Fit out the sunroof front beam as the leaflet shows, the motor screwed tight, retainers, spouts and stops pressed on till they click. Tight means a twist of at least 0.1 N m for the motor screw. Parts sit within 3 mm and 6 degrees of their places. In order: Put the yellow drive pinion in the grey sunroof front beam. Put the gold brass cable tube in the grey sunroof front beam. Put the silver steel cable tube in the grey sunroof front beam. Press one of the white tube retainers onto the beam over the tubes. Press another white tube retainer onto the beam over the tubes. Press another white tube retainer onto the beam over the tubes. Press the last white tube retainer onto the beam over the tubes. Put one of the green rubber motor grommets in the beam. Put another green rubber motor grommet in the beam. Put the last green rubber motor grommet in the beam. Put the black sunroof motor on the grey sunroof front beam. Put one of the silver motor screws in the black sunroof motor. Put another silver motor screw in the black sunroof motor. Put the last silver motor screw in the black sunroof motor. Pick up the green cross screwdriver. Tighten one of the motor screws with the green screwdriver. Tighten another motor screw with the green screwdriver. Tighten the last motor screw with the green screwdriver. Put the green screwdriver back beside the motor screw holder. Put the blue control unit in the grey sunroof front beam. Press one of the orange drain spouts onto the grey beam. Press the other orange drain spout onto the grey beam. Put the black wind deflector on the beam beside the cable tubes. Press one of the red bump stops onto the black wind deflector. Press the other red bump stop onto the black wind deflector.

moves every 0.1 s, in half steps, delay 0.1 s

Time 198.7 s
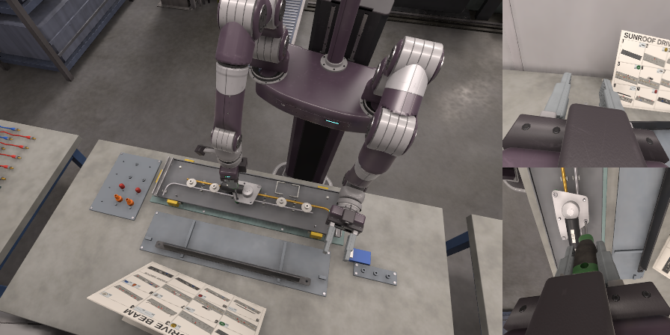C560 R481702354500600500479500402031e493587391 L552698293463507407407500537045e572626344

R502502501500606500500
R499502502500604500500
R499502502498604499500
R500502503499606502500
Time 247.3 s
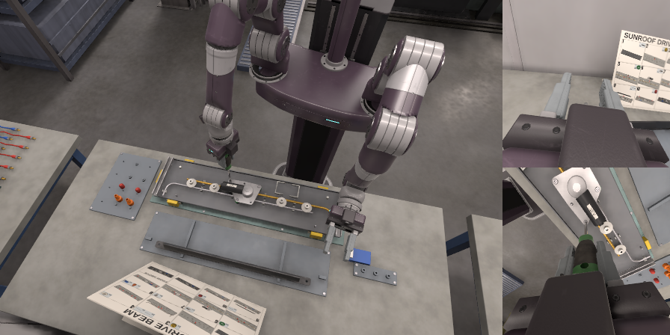C560 R474702372500600500430500429031e488582400 L552698293463507407407500537045e572626344

R499506504499604502500
R498506506499606502500
R499506504500606500500
R499506504502608501500
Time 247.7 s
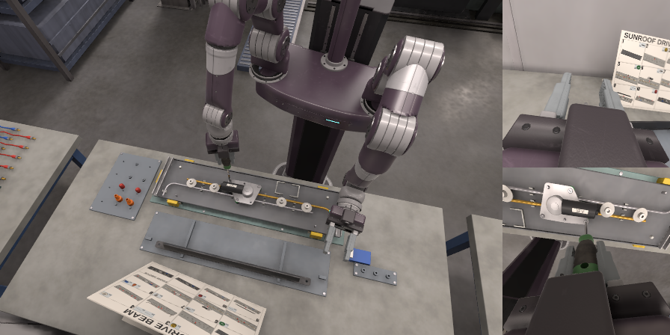C560 R474702372500600499400500500031e488582400 L552698293463507407407500537045e572626344

R501506506502608501500
R501506506500606500500
R501506506500604500500
R502506504500608500500
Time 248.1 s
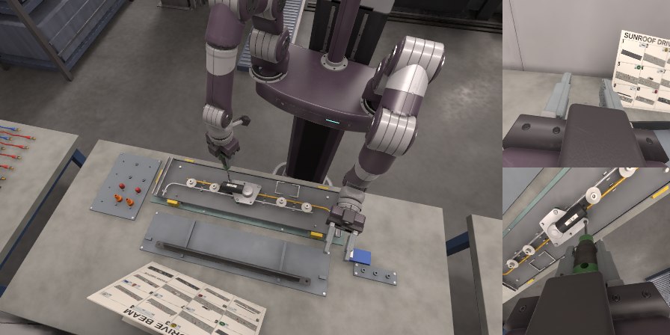C560 R474702373499600500431499572031e488583400 L552698293463507407407500537045e572626344

R504506505500606500500
R502506504500606500500
R503506502500606500500
R503506502498606499500
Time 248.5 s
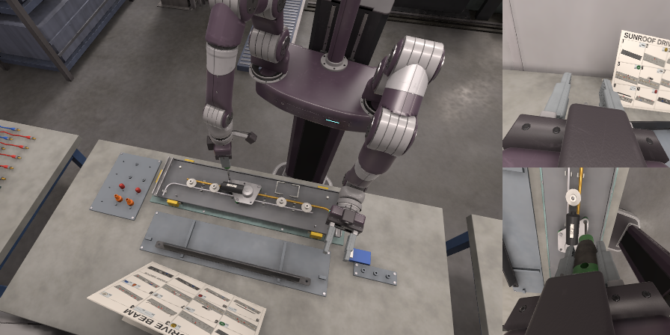C560 R474702373499600501503499600031e489583400 L552698293463507407407500537045e572626344

R503506502498608499500
R502506501498598499500
R502502501
R500498503498498499500
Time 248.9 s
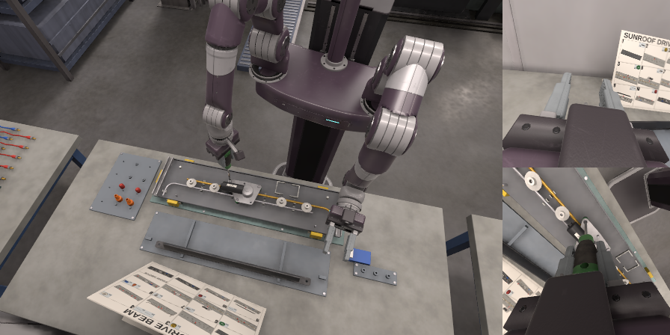C560 R474702373500600501572499569031e488583400 L551698293463507407407500537045e572626344

R499498504498450499500
R498498503500416500500
R498498503500402500500
R499498502500398500500
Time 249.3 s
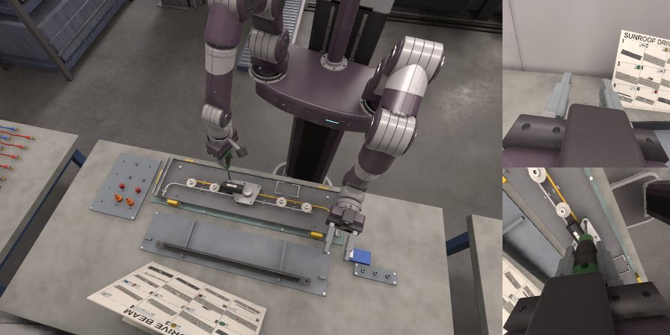C560 R474702373500600500547499588031e488583401 L551698293463507407407500537045e572626344

R500498500500398500500
R500498500500398500500
R500498500500400500500
R500498500500398500500
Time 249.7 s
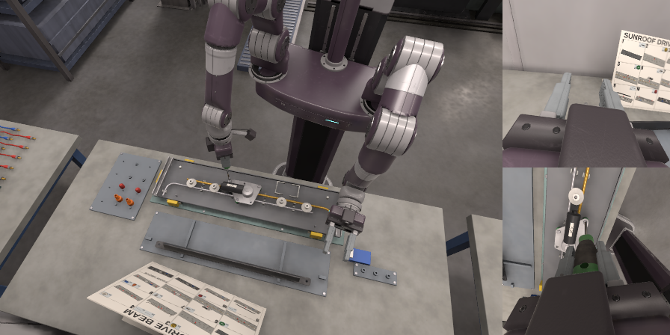C560 R473702373500600500471500596031e488583401 L551698293463507407407500537045e572626344

R502498501500398500500
R502498501501398498500
R503498500501400498500
R503500500500400500500
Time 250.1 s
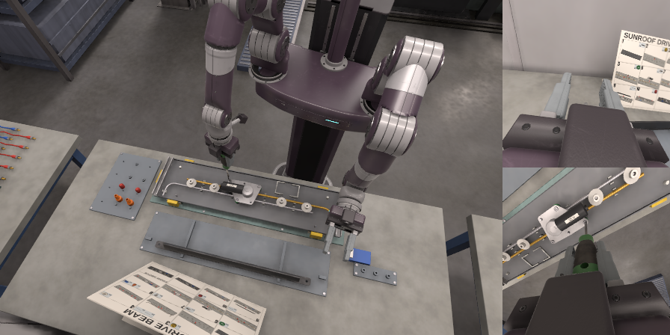C560 R473702372500600500412500547031e488582400 L551698293463507407407500537045e572626344

R502500501500398500500
R503498502500398500500
R503498502500400500500
R502498501500398500500
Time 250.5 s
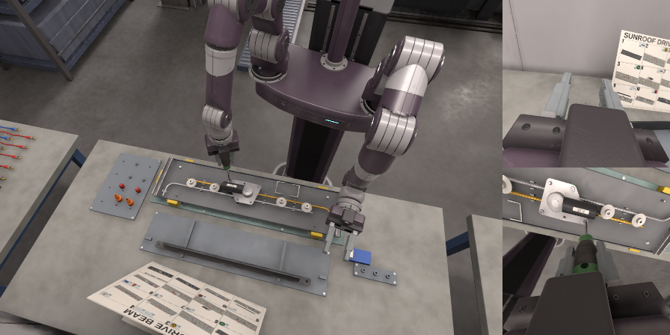C560 R474702372500600500404500471031e488582400 L551698293463507407407500537045e572626344

R502498501498398499500
R503498502498398499500
R503498502500400500500
R503498502500400500500
